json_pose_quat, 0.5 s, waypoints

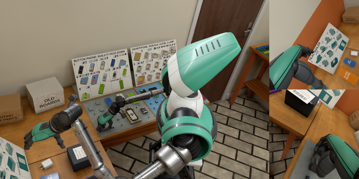R 385 -213 825, -3 8 -100, 86 51 1, 7, tips 17 31 107, 18 63 108, 6 43 74, -10 40 66, -21 39 59. L 530 277 1293, 0 0 -100, -100 0 0, 96, tips 15 12 123, 21 -106 124, 4 -106 125, -13 -107 122, -28 -104 102. Base. Camera 237 854 2098, 0 -76 -64, -99 -8 11
{"right": {"position": [0.385, -0.213, 0.825], "rotation": [0.035, -0.493, -0.869, -0.028], "gripper": 0.007, "thumb": [0.017, 0.031, 0.107], "index": [0.018, 0.063, 0.108], "middle": [0.006, 0.043, 0.074], "ring": [-0.010, 0.040, 0.066], "little": [-0.021, 0.039, 0.059]}, "left": {"position": [0.530, 0.277, 1.293], "rotation": [0.000, 0.707, -0.707, 0.000], "gripper": 0.096, "thumb": [0.015, 0.012, 0.123], "index": [0.021, -0.106, 0.124], "middle": [0.004, -0.106, 0.125], "ring": [-0.013, -0.107, 0.122], "little": [-0.028, -0.104, 0.102]}, "base": [0.000, 0.000, 0.000]}

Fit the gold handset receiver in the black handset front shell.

{"right": {"position": [0.386, -0.214, 0.826], "rotation": [0.034, -0.494, -0.869, -0.028], "gripper": 0.000, "thumb": [0.017, 0.036, 0.107], "index": [0.018, 0.058, 0.108], "little": [-0.022, 0.039, 0.060]}}
